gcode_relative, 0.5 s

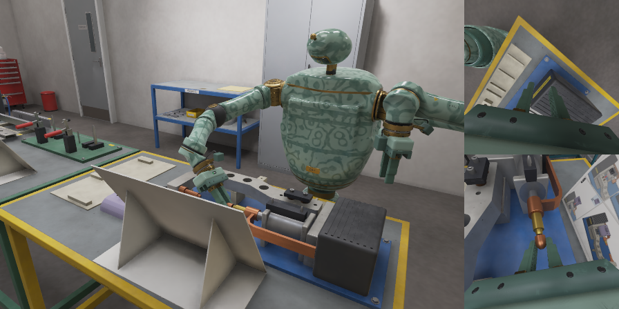R 637 -84 71, 6 71 -70, 98 9 18, 19. L 423 300 205, 0 0 -100, 87 50 0, 30. Base. Camera 1274 388 545, -76 -54 -36, -59 81 2

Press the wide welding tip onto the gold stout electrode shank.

T1 G91 G1 X-1.2 Y10.9 Z0.5 A0.0 B0.0 C0.0 S0.0
